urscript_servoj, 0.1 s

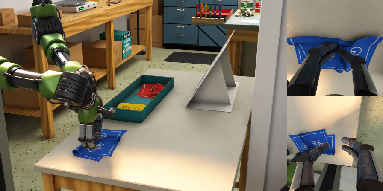R joints 6 5 82 52 -94 84, 488 -149 83, -1 21 -98, 2 -98 -21, 32, tips 0 -25 145, 12 24 147, -12 24 146. L joints -42 13 65 -29 -104 -48, 412 -11 18, 0 -1 -100, -1 100 -1, 0, tips 0 9 145, 12 -3 147, -12 -3 147. Torso joints 770. Base. Camera 1001 -1144 621, -31 89 -34, 94 33 -1
servoj([0.1053, 0.0912, 1.4311, 0.9007, -1.6401, 1.4579]) # right
rq_move(190) # right
set_thumb([0.000, -0.025, 0.145]) # right
set_index([0.012, 0.024, 0.147]) # right
set_middle([-0.012, 0.024, 0.146]) # right
servoj([-0.7349, 0.2222, 1.1267, -0.5036, -1.8152, -0.8347]) # left
rq_move(255) # left
set_thumb([0.000, 0.009, 0.145]) # left
set_index([0.012, -0.003, 0.147]) # left
set_middle([-0.012, -0.003, 0.147]) # left
set_torso([0.770])
set_base([0.000, 0.000, 0.0000])

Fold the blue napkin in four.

rq_move(189) # right
servoj([-0.7300, 0.2124, 1.1400, -0.4964, -1.8072, -0.8383]) # left
set_thumb([0.000, 0.001, 0.142]) # left
set_index([0.012, 0.003, 0.144]) # left
set_middle([-0.012, 0.004, 0.144]) # left
set_base([0.000, 0.000, -0.0004])
